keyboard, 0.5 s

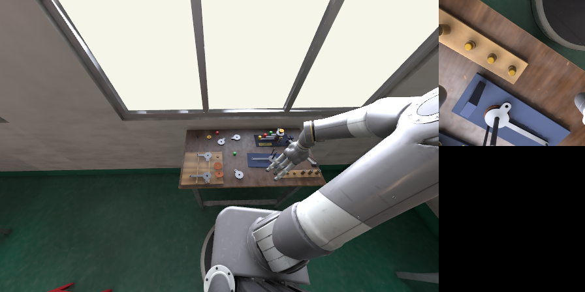R 378 714 394, 0 100 0, -86 0 -51, 148, tips 0 -87 176, 30 120 161, 0 84 179, -30 120 161. Base. Camera 1596, 0 81 59, 100 0 0

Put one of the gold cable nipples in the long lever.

> f6 x36 thumb 0 13 0 middle 0 -20 0
